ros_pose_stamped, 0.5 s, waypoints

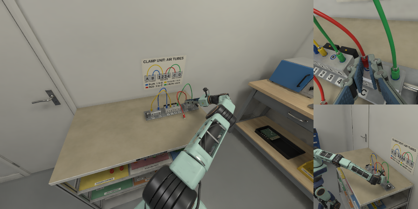R 418 -632 956, 85 17 -49, 20 -98 1, 12. Base. Head -40 39. Camera -14 80 1554, 60 -50 -63, -64 -77 0
pose: {position: {x: 0.4180, y: -0.6317, z: 0.9563}, orientation: {x: -0.860, y: -0.088, z: -0.501, w: 0.047}}
gripper: {position: 0.0123}
base: {forward: 0.0000, left: 0.0000, turn_left: 0.000}
head: {pan: -0.697, tilt: 0.676}

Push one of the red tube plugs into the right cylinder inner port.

pose: {position: {x: 0.4182, y: -0.6315, z: 0.9531}, orientation: {x: -0.860, y: -0.088, z: -0.501, w: 0.047}}
gripper: {position: 0.0000}
base: {forward: -0.0001, left: 0.0002, turn_left: 0.000}
